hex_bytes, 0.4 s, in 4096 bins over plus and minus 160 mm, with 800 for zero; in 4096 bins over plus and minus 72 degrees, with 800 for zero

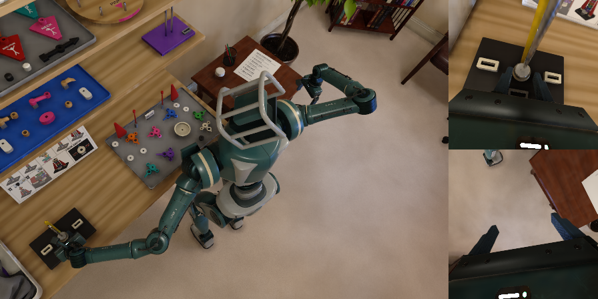R 615 1327 1022, 0 100 0, -40 0 92, 110. L -464 1498 305, -54 69 48, 66 0 75, 43. Base. Camera 1553, 13 88 46, 99 -15 0

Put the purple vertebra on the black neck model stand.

800800800800800800000808B7A6278067428029C2800800800
